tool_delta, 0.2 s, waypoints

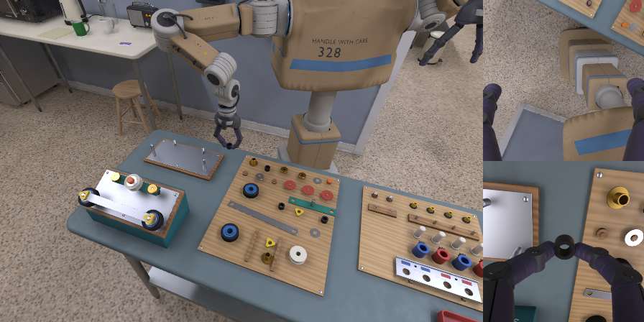R -46 651 728, 0 100 0, 95 0 -30, 15, tips 0 -15 146, 0 17 146. L 574 312 702, 0 100 0, -99 0 -11, 126, tips 0 75 146, 0 -74 147. Base. Camera 1653, 0 71 70, 100 0 0

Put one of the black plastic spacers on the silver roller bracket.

R514466500500500508485t500513495i500482492 L500500500500500500500
